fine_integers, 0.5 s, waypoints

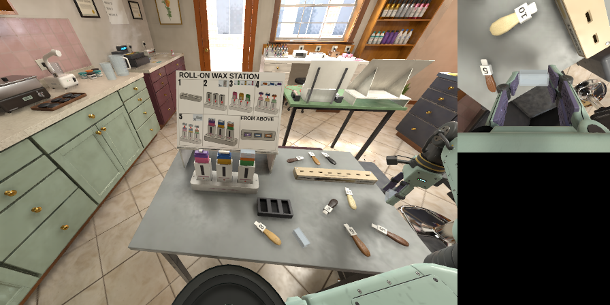R 554 -584 72, 0 0 -100, 76 -65 0, 51. Base. Camera 241 0 537, 76 0 -65, 0 -100 0
55442,-58430,7170,-28523,-13144,-21,5121,0,0,0

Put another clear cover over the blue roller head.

57171,-41484,13406,-30143,-8951,-37,4173,-5,1,-1
